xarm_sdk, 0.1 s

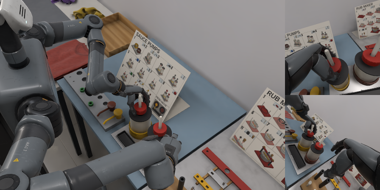R 431 -355 1143, 12 24 -96, 68 68 26, 73, tips 16 2 123, 28 91 125, 6 91 124, -13 40 66. L 452 -52 1043, 17 -33 -93, -89 -45 0, 53, tips 17 -10 124, 27 -81 125, 6 -78 125, -13 -40 66. Base. Camera 195 -784 1967, 23 63 -74, 94 -35 0
right.set_servo_cartesian([430.9, -355.0, 1143.3, 165.0, -4.8, 136.2])
right.set_gripper_position(642)
right.move_thumb(16.2, 2.1, 123.4)
right.move_index(27.6, 90.8, 124.8)
right.move_middle(5.6, 91.4, 124.4)
right.move_ring(-13.1, 40.5, 66.3)
left.set_servo_cartesian([451.6, -51.9, 1043.3, -180.0, -21.9, -63.4])
left.set_gripper_position(469)
left.move_thumb(17.0, -10.2, 123.8)
left.move_index(26.6, -80.9, 125.0)
left.move_middle(5.6, -78.4, 125.3)
left.move_ring(-13.1, -40.3, 66.4)
base.move(0.0, 0.0, 0.0)

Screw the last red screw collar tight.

right.set_servo_cartesian([430.8, -354.9, 1143.3, 165.0, -4.8, 136.2])
right.set_gripper_position(640)
right.move_thumb(16.4, 2.2, 123.4)
right.move_index(28.1, 90.6, 124.8)
right.move_middle(5.6, 91.2, 124.4)
right.move_ring(-13.3, 40.4, 66.0)
left.set_servo_cartesian([451.4, -52.1, 1043.3, -180.0, -21.9, -63.4])
left.set_gripper_position(456)
left.move_thumb(17.1, -9.5, 123.8)
left.move_index(26.6, -75.9, 125.0)
left.move_middle(5.6, -78.5, 125.1)
left.move_ring(-13.4, -40.9, 65.7)
base.move(0.2, 0.0, 0.0)
